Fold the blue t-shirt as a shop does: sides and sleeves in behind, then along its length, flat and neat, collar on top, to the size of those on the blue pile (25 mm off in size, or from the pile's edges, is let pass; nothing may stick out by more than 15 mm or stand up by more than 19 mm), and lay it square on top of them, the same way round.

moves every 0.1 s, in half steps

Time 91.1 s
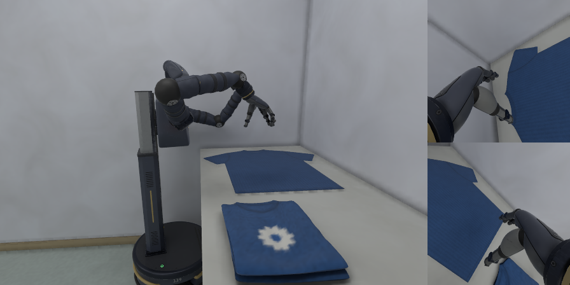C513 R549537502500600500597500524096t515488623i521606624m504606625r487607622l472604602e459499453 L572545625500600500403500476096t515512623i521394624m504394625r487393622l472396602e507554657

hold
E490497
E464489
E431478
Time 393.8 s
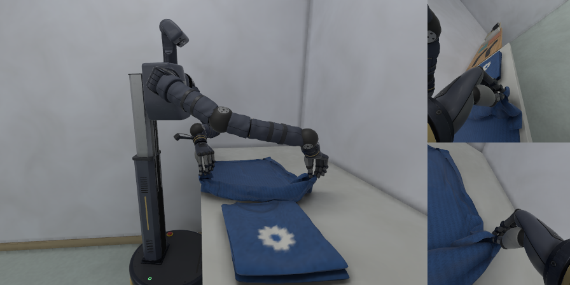C513 R600587470509599510567486573000t515538626i522551626m503553626r488547622l472549610e506525452 L486585475508596471475530592000t514460625i522449626m502452625r488453622l472451609e499557588

R495538514 L501538518502498502500e478518522
R498534522 L500532526504500502500e472524526
R496530524 L498528528504500502500e478518528
R496526524 L498526528504500500500
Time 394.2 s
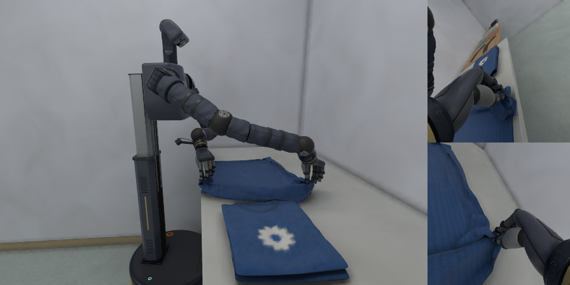C513 R600595475509599510567486573000t515538626i522551626m503553626r488547622l472549610e506528455 L486592480507596474474527593000t514460625i522449626m502452625r488453622l472451609e494561593

R498522522 L500520524
R499514514 L499512516
hold
hold
hold
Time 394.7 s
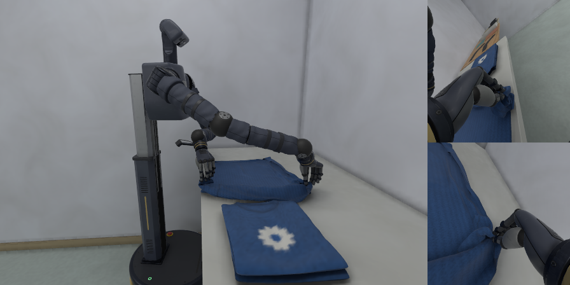C513 R600597477509599510567486573000t515538626i522551626m503553626r488547622l472549610e506530457 L486594483507596475474526593000t514460625i522449626m502452625r488453622l472451609e493562597

R500504502 L504510502
R500510504 L506518505
R502516506 L509524509
R502518504 L509526507
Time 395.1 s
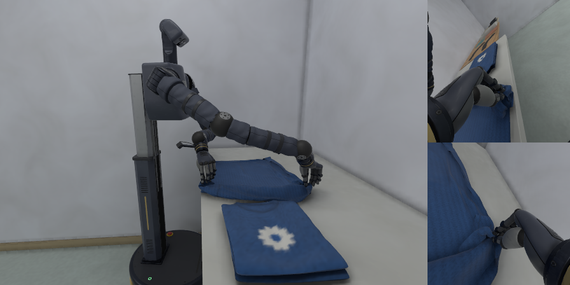C513 R600599478509599510567486573000t515538626i522551626m503553626r488547622l472549610e507530458 L487598484507596475474526593000t514460625i522449626m502452625r488453622l472451609e493562598

R502516504 L507526507
R500514504 L505520508
R500508502 L502512504
L502506502
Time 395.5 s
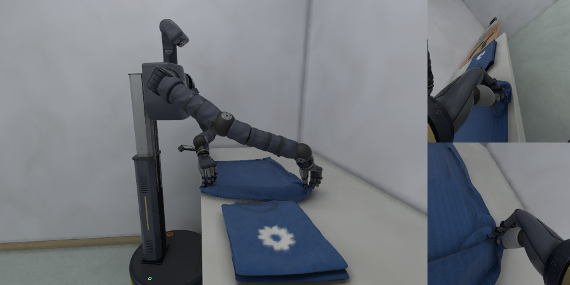C513 R600602478509599510567486573000t515538626i522551626m503553626r488547622l472549610e508530461 L488602485507596475475526593000t514460625i522449626m502452625r488453622l472451609e492563599

hold
hold
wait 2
R502502500
hold
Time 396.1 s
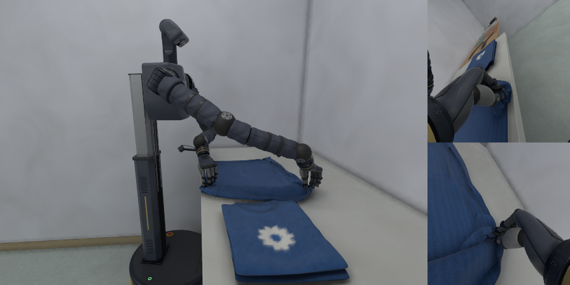C513 R600602478510599510567486573000t515538626i522551626m503553626r488547622l472549610e509530462 L488602485507596474475527593000t514460625i522449626m502452625r488453622l472451609e492563600

hold
hold
Ri496477489l500501500
Rt504529486i498488494m501496496r499506501l499505501 Lt505474487i498513494m502503497r499492501l498494501
Rt501503497i499507500m501511500r499516501l498517501 Lt502500498i499493500m501487500r499481501l498484501
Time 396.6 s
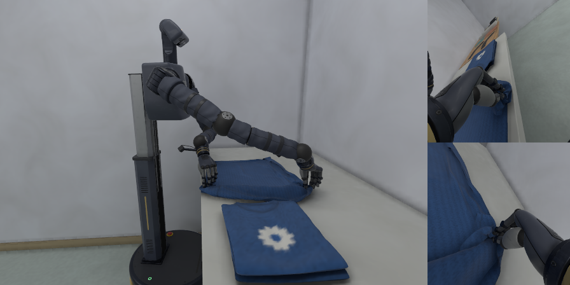C513 R600602478510599510567486573000t515538625i522552626m504555626r487551622l471552610e509530462 L488602485507596475475527593000t514459624i523448626m502450625r487449622l471448610e492563600

Rt500483499i500519500m501519499r499527502l500523500 L500500500t501520500i500480500m500477501r499473501l499477501
Rt500478500i499522499r501518499l501521499 L500500500t501524501i499478499m501481500r501482499l502479499
Rt500477500i499518499m500512500r501508498l502511499 Lt500525500i498481498m502485499r501490498
Rt500485499i499507500m500505500r500504498l501505499 Lt500516499i499493499m501494499r501497499
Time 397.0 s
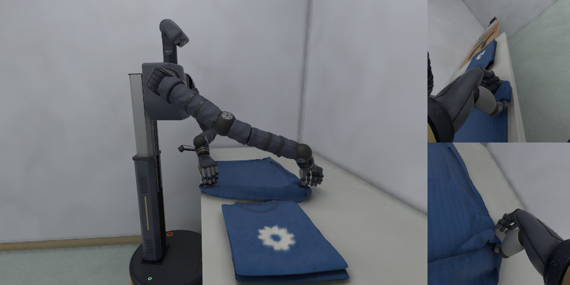C513 R600602478509599510567486573039t515520624i521574625m504572625r488572622l472575610e509530462 L488602485507596475474526593039t515481624i521426625m504429625r487427622l472425610e492563600

Ri500501500r500503500 Lt500506499i499499500m500497500
Rt500496499 Lt500497501i500502501
R500498500t500499500 Lt500489500i500501500r500504500l500503500
Rt500501500 L500498500t501480498i500505499m500503499
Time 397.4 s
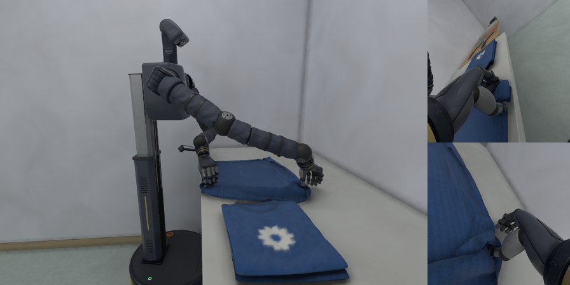C513 R600602478509599510567486573047t515512623i521574625m504574625r488575622l472577609e509530462 L488602485507596475474526593039t515480624i521426625m504426625r488427622l472425609e492563600

R500498500t500504501 Lt502473494i500510498m500506499l500503500
R500498500t500506501 L500498500t501482496m500506499r500502500l500503500
Rt500505501 L500498500t500495499i500504500m500504500r500504500l500505500
R500498500 L500496500t499505502m500503500r500505500l500506500
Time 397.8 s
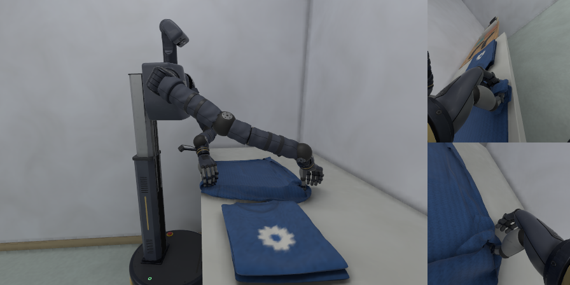C513 R600601478509599510567486573042t515518624i521574625m504574625r488575622l472577609e509530462 L488601485507596475474526593013t516461620i521434624m504432624r488432622l472430609e492563600

Lt499507503i500499501m500502501r500505500l500505500
R500498500t500501500 Lt499506503i500499501r500504500
Lt500504502r500503500l500502500
Lm500501500r500503500l500502500
Lt500501500m500502500l500503500
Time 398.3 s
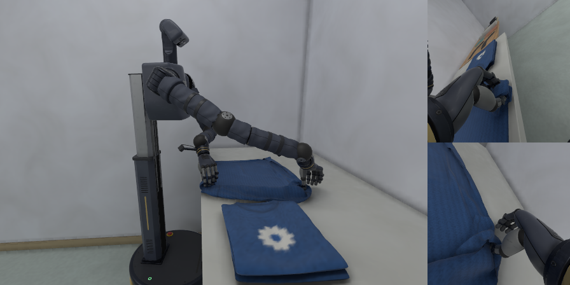C513 R600601478509599510567486573041t515519624i521574625m504574625r488575622l472577609e509530462 L488601485507596475474526593020t515468624i521433625m504434625r488437622l472435609e493562599

Lt500501500
Lt500502500r500501500
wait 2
R498498502
hold
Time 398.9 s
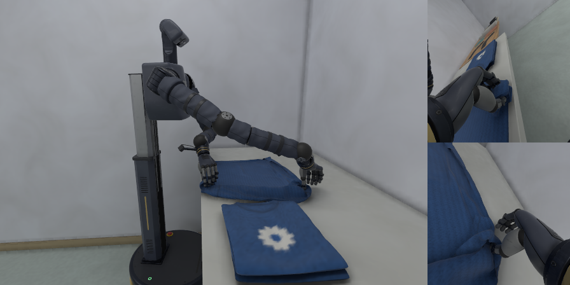C513 R600601478509599510567486573041t515519624i521574625m504574625r488575622l472577609e508530461 L488601485507596475474526593021t515470624i521433625m504435625r488439622l472437609e493562599

hold
hold
R500490500 L500478500
R500478500 L500458500
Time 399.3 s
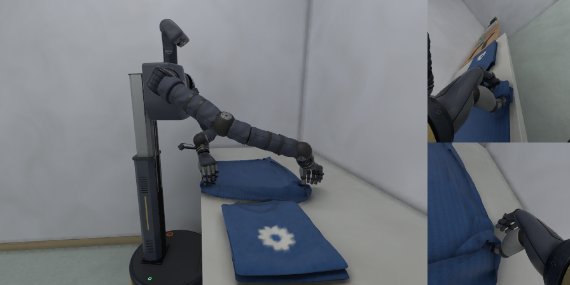C513 R600599479509599510567486573041t515519624i521574625m504574625r488575622l472577609e508530460 L488598485507596474474527593021t515470624i521433625m504435625r488439622l472437609e493562599

R500470500e492490471 L500448500e521488492
R498468500 L500450500
R500466500 L500456502502498502500
R500466500 L503462508502496502500
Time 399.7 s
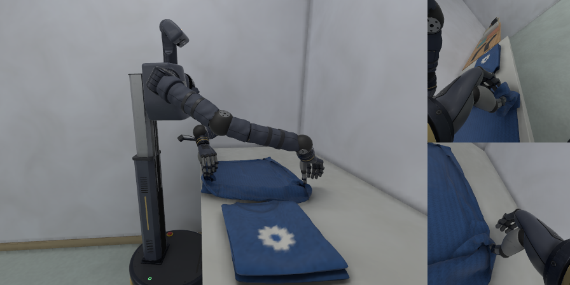C513 R600594478510599510567486573041t515519624i521574625m504574625r488575622l472577609e506528455 L488589485507597475474526593021t515470624i521433625m504435625r488439622l472437609e497560598

R500468500 L510466521502496500500
R498474500 L517468537502494500500
R496476496500496502500 L527470554502492502500t500506500i500497500m500495500r500491500l500491500
R493478491500494502500 L534472569502492502500t500511500i500493500m500490500r500487500l500489500
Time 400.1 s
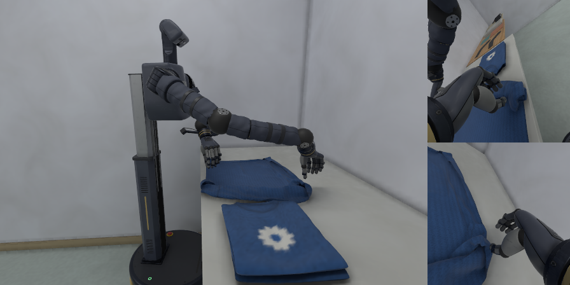C513 R600587478509599510566487574041t515519624i521574625m504574625r488575622l472577609e505526451 L493581495507597477469524592027t515473624i521431625m504432625r488434622l472432609e499559603

R488480481498492500500 L539476583504492502500i500493500r500490500l501489500e524480574
R482480475498492500500 L542478591504492502500r500494500l500494500
R475480470498492502500 L544484595504492500500l500497500
R469482462498492502500 L544490597504492502500
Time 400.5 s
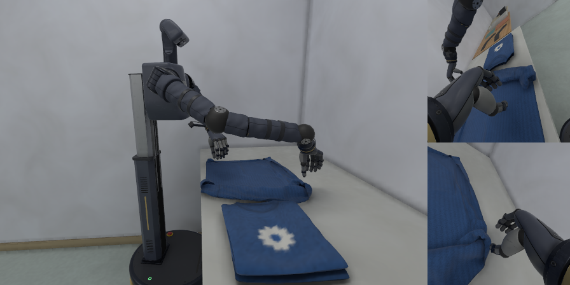C513 R596583473508599509562488578041t515519624i521574625m504574625r488575622l472577609e503524447 L501577512508598479464522591040t515481624i521426625m504426625r488425622l472424609e503555621

R464484457498492502500 L540494591502492502500
R462486455498492502500 L537496585502494500500
R460488455498492502500 L535500583502494500500e495460587
R458490457500490502500e471488464 L535500581502494502500e491454585
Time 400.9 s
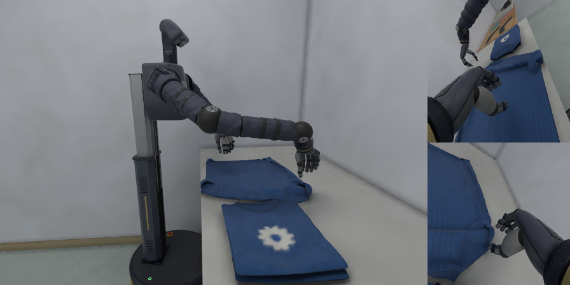C513 R587580462506600508557490582041t515519624i521574625m504574625r488575622l472577609e496523439 L510577533509598481458521589041t515481624i521426625m504425625r488425622l472423609e502547641

R459492461500490502500 L535500581502492502500e483452582
R461494465498492502500 L535502581502492500500
R461498471496494502500 L533502582502494500500
R464498475496494502500 L531502580502494502500
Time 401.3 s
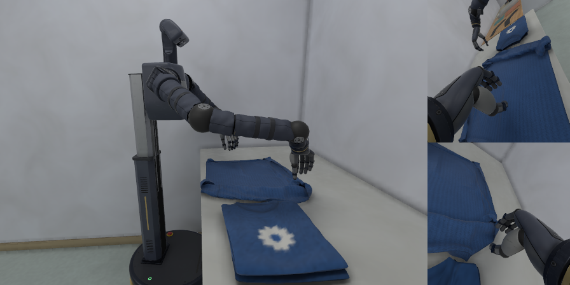C513 R578579455504600506552492585041t515519624i521574625m504574625r488575622l472577609e490521432 L518577551509598483454519587041t515481624i521426625m504425625r488425622l472423609e497537659

R464500479496494502500 L530502576500494502500
R464500481496494502500 L530504574500494500500
R502498504500500500500 L500500502500500500500
L496500502
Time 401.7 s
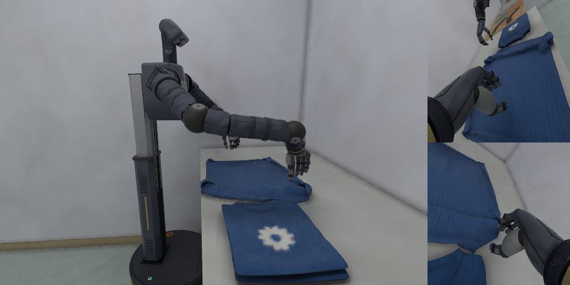C513 R575579454504600506550493586041t515519624i521575625m504575625r488575622l472577609e486520429 L519577555508598483453519586041t515481624i521426625m504425625r488425622l472423609e494532665

hold
hold
hold
hold
Le484518497
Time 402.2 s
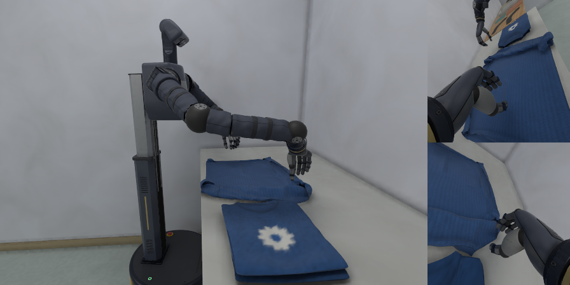C513 R576579454504600506550493586041t515519624i521575625m504575625r488575622l472577609e487520430 L519577555508598483453519586041t515481624i521426625m504425625r488425622l472423609e494532665

Le465538493
hold
L500500502
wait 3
L505500486500498500500
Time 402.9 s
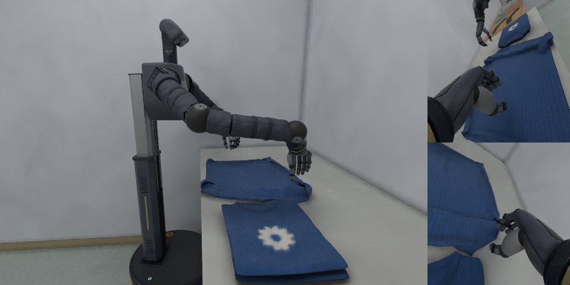C513 R576579454504600506550493586041t515519624i521575625m504575625r488575622l472577609e487520430 L519577555508598483453519586041t515481624i521426625m504425625r488425622l472423609e494532664

L511500467500496500500
L514498451500494500500
L517498440502492500500
L519498434502492500500
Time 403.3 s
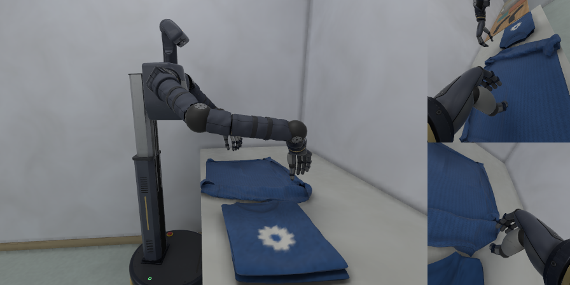C513 R576579454504600505550493586041t515519624i521575625m504575625r488575622l472577609e487520430 L522577547509598483450519584041t515481624i521426625m504425625r488425622l472423609e499539654

L518498430502492500500
L519498434502492498500
L517498438500494498500
L514500449500494500500
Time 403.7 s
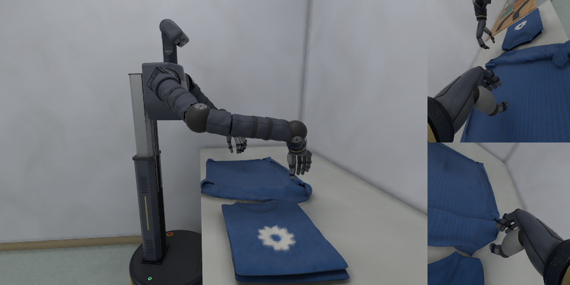C513 R576579454504600506550493586041t515519624i521575625m504575625r488575622l472577609e487520430 L526577531510598485445518581041t515481624i521426625m504425625r488425622l472423609e505546638

L513500459
L506500477
L501498494500498498500
hold
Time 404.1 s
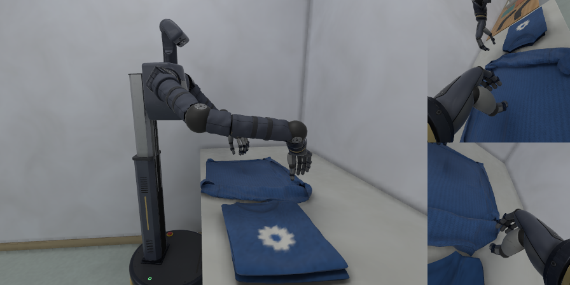C513 R576579454504600506550493586041t515519624i521575625m504575625r488575622l472577609e487520430 L528577525510598486443517580041t515481624i521425625m504425625r488425622l472423609e506548632

hold
R498504500498500500500t500504500i500496500m500496500r500496500l500496500 L513504511500496502500e505492510
R494510499496498502500t500512500i500488500m500488500r500488500l500488500 L526508524502492502500
R492516499494498504500t500512500m500488500r500488500l500488500 L535508533502488502500
